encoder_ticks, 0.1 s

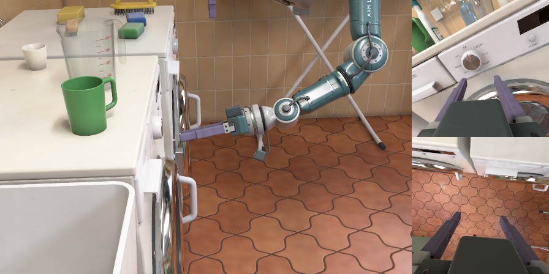R joints 92 4 -77 76 -91 103 -107, 348 9 949, 0 0 -100, 0 -100 0, 80. L joints -9 27 5 71 -17 17 23, 423 377 751, 98 3 -19, -4 -94 -35, 55. Torso joints 494. Camera 389 1380 1251, -1 -89 -45, -100 2 -3
3094,2090,1171,2916,1011,3221,828,80,1951,2354,2110,2854,1854,2242,2304,55,494

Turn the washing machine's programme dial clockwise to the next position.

3094,2090,1170,2917,1010,3221,828,80,2003,2334,2140,2799,1858,2320,2276,70,494
